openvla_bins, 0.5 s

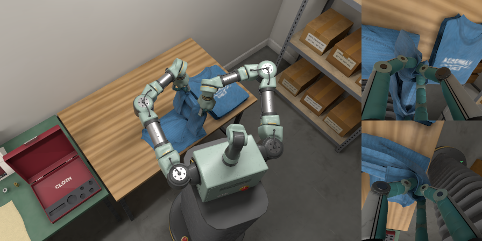R 134 -49 1668, -1 49 87, 40 80 -45, 14, tips 0 -18 144, -8 -5 140, -16 8 143. L 9 -189 1745, 8 33 94, 12 -94 32, 12, tips 0 -5 144, 15 -10 143, -15 -11 144. Base. Camera 2445, 2 -50 -87

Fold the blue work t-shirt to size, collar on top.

168 104 151 127 127 128 32 128 128 128 128 128 128 128 128 128 166 104 149 130 124 128 35 128 128 128 128 128 128 128 128 128 128 128 128
